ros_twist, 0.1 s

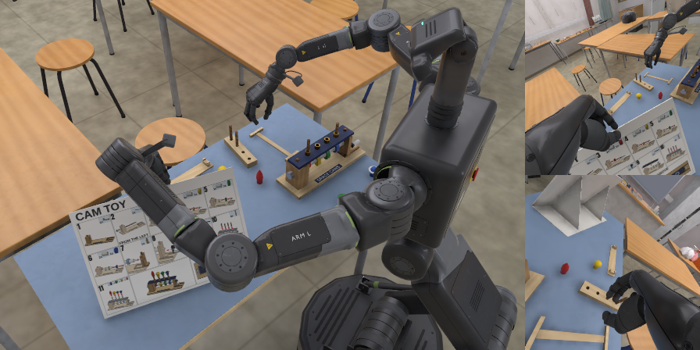R 583 -164 886, -1 1 -100, 49 87 0, 24, tips 15 27 124, 23 66 126, 6 66 125, -10 40 66, -22 40 60. L 538 327 1053, -22 -26 -94, -76 65 0, 0, tips 15 -38 125, 16 -55 126, 6 -43 74, -10 -40 66, -21 -39 59. Base. Camera -96 866 1878, 38 -58 -72, -84 -54 0

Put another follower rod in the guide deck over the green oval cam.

right_twist: {linear: {x: 0.172, y: 0.119, z: -0.063}, angular: {x: -0.04, y: 0.07, z: -0.42}}
right_gripper: {position: 0.024}
right_thumb: {thumb_x: 0.000, thumb_y: 0.000, thumb_z: 0.000}
right_index: {index_x: 0.000, index_y: 0.000, index_z: 0.000}
right_middle: {middle_x: 0.000, middle_y: 0.000, middle_z: 0.000}
right_ring: {ring_x: 0.000, ring_y: 0.000, ring_z: 0.000}
right_little: {little_x: 0.000, little_y: 0.000, little_z: 0.000}
left_twist: {linear: {x: 0.000, y: 0.000, z: 0.000}, angular: {x: 0.00, y: 0.00, z: 0.00}}
left_gripper: {position: 0.000}
left_thumb: {thumb_x: 0.000, thumb_y: 0.000, thumb_z: 0.000}
left_index: {index_x: 0.000, index_y: 0.000, index_z: 0.000}
left_middle: {middle_x: 0.000, middle_y: 0.000, middle_z: 0.000}
left_ring: {ring_x: 0.000, ring_y: 0.000, ring_z: 0.000}
left_little: {little_x: 0.000, little_y: 0.000, little_z: 0.000}
cmd_vel: {linear: {x: 0.000, y: 0.000}, angular: {z: 0.00}}
